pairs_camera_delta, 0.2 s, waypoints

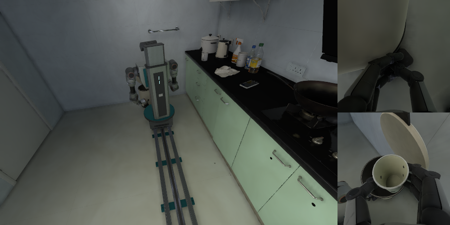R -309 -548 2236, -68 23 70, 39 -70 60, 49, tips 0 -38 145, 23 30 147, 0 29 147, -23 27 146. L -348 -93 2422, 23 39 89, 83 40 -38, 0, tips 0 -1 142, 23 11 140, 0 -11 149, -23 8 139. Base. Camera 1422, -6 -79 -61

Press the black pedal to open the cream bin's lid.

R: position x=-38 y=+29 z=+15 rotation rx=-0.5 ry=-1.6 rz=-2.0 grip=-15 thumb thumb_x=+0 thumb_y=+3 thumb_z=+0 index index_x=+0 index_y=-3 index_z=-1 middle middle_x=+0 middle_y=-4 middle_z=-1 ring ring_x=+0 ring_y=+0 ring_z=+0 | L: position x=+2 y=+2 z=+3 rotation rx=-0.5 ry=+0.3 rz=-0.2 grip=+1 thumb thumb_x=+0 thumb_y=-5 thumb_z=-3 index index_x=+0 index_y=-9 index_z=+4 middle middle_x=+0 middle_y=+14 middle_z=-6 ring ring_x=+0 ring_y=-6 ring_z=+5
